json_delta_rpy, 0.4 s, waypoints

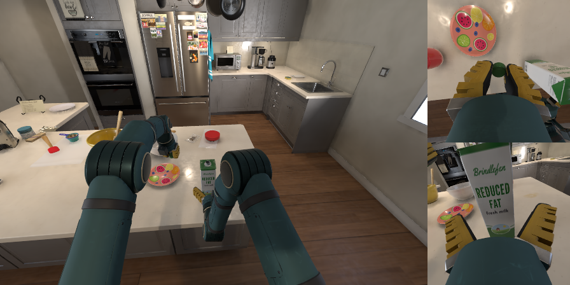R 633 -35 129, 100 0 0, 0 -100 0, 87. L 756 135 238, 31 -6 -95, -26 -97 -2, 20. Camera 98 -7 730, 83 -7 -55, -8 -100 0

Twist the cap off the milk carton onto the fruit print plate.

{"right": {"position": {"x": -26.7, "y": -7.0, "z": 3.0}}, "left": {"position": {"x": 33.7, "y": 46.0, "z": -50.5}, "rotation": {"roll": -2.2, "pitch": -7.4, "yaw": 3.8}, "grip": 0.09}}
